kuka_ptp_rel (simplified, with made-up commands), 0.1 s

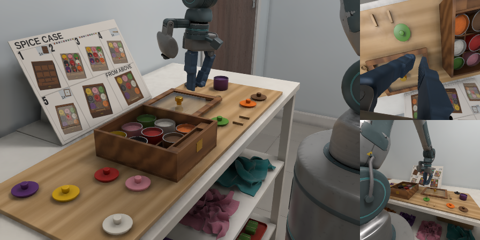R joints -4 19 114 8 46 14, 501 52 927, 0 9 -100, 26 96 9, 13. Torso joints 107. Base. Camera -175 806 1270, 63 -66 -41, -72 -69 0

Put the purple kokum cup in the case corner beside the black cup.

PTP_REL {A1 2.18, A2 1.15, A3 -1.95, A4 -0.76, A5 0.73, A6 1.52}
